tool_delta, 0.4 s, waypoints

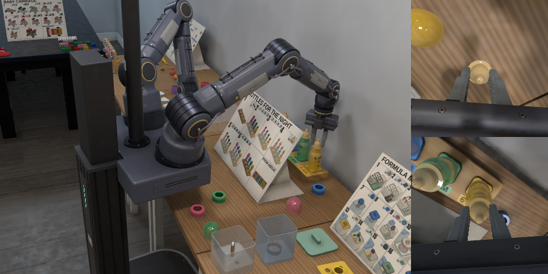R 449 807 1492, 0 100 0, 86 0 -50, 28. L -59 904 1645, -3 99 -15, -97 0 23, 27. Base. Camera 954, 1 47 88, 100 -3 0

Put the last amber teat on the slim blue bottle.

R500500501500500500494 L505498475500500500495 B500500500
